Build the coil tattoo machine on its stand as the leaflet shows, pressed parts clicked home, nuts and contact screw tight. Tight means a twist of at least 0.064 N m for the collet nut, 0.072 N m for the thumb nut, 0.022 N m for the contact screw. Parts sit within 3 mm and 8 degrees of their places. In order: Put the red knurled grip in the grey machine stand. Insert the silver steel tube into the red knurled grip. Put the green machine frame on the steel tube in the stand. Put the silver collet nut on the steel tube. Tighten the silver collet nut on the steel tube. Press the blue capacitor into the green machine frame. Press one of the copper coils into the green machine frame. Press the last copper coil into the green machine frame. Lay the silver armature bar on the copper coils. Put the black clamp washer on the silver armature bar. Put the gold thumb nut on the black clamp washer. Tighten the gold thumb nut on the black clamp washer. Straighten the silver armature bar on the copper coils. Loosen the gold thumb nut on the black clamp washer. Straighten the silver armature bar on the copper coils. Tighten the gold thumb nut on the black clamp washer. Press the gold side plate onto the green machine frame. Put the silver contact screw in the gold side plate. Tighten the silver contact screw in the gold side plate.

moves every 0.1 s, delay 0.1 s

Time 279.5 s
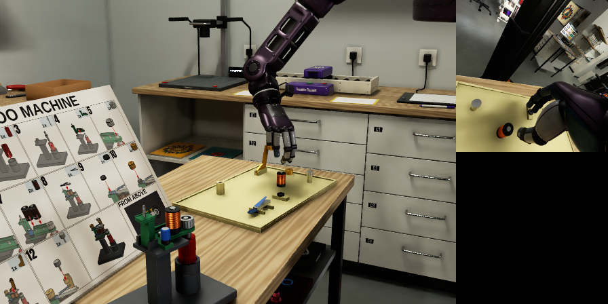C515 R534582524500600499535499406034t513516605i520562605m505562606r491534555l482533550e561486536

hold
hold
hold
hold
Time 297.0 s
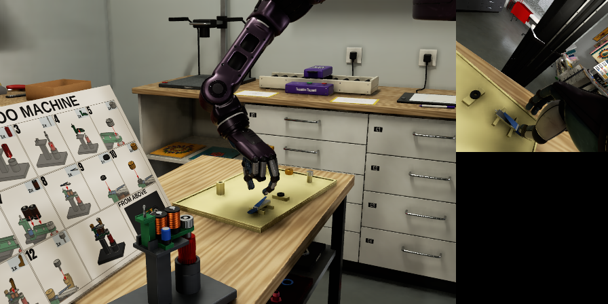C515 R519587488500600498580499440025t513521604i520558605m505558605r492534555l482533550e536494521

R502502503
hold
hold
hold
hold
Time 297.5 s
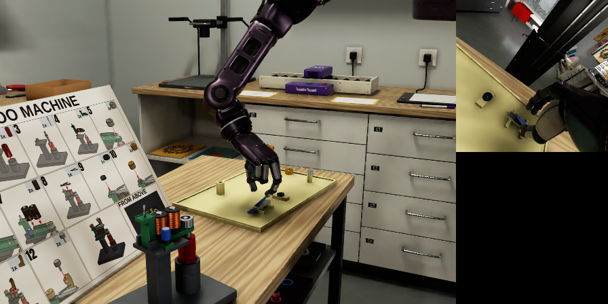C515 R519588490500600499580499440025t513521604i520558605m505558605r492534555l482533550e536495521

R499499499
hold
hold
hold
R502506498501498500500
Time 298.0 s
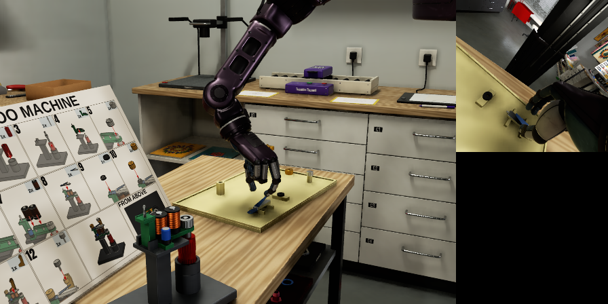C515 R519588490500600499580499440025t513521604i520558605m505558605r492534555l482533550e536495521

R503512497501496500500
R502514497500497500500
R501513497
R501511498
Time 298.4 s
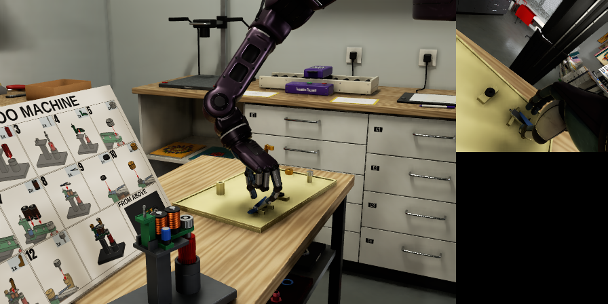C515 R519593489501600499582499443025t513521604i520558605m505558605r492534555l482533550e535498518

R501508499
R500505499
R500502499
hold
